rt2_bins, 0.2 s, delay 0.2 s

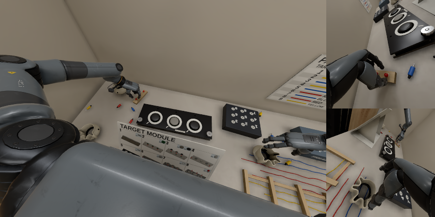R 391 -469 133, 0 0 -100, 8 100 0, 96, tips 17 -13 122, 29 102 125, 6 107 125, -13 40 67. L 530 355 57, 0 0 -100, -40 92 0, 16, tips 17 -24 124, 26 -69 125, 6 -43 75, -13 -40 67. Base. Head 17 57. Camera 117 21 666, 52 16 -84, 29 -96 0

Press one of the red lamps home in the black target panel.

0 128 128 128 128 128 128 0 128 128 128 128 128 128 128 128 128 128 128 128 128 128 128 128 128 128 209 128 128 128 128 128 128 128 128 128 128 128 128 128 128 128 128 128
